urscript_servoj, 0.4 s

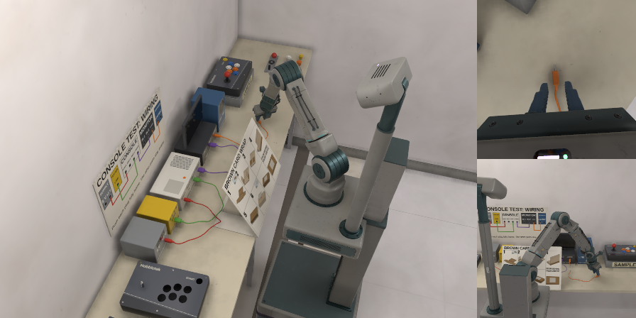R joints 35 46 -17 103 53 13 -45, 467 -448 44, 26 -29 -92, -75 -66 0, 29. Torso joints 595. Base. Camera 28 1195 1505, 22 -66 -72, -94 -33 1
servoj([0.6024, 0.8088, -0.2989, 1.7998, 0.9212, 0.2282, -0.7931])
rq_move(188)
set_torso([0.595])
set_base([0.000, 0.000, 0.0000])

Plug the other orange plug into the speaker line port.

servoj([0.6080, 0.8356, -0.2921, 1.7792, 0.9267, 0.2216, -0.7877])
rq_move(195)
set_base([0.000, 0.000, 0.0001])
